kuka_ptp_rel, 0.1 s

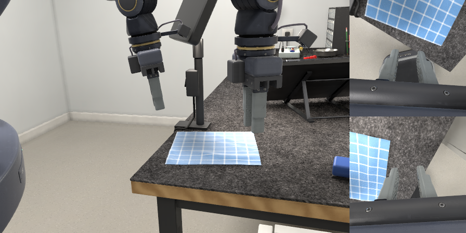R joints 0 41 -9 73 -16 64 17, 566 -293 108, -1 0 -100, -31 -95 0, 28. L joints -36 48 0 86 -23 52 32, 475 -73 113, 12 -6 -99, -30 -95 2, 28. Torso joints 430. Camera 202 -730 297, 41 86 -30, 90 -44 -5

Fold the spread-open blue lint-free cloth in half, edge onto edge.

R: PTP_REL {A1 -0.71, A2 2.41, A3 -0.67, A4 -1.38, A5 0.79, A6 -0.79, A7 4.04}
L: PTP_REL {A1 -1.42, A2 2.30, A3 0.44, A4 -0.49, A5 -1.28, A6 -2.33, A7 -0.51}
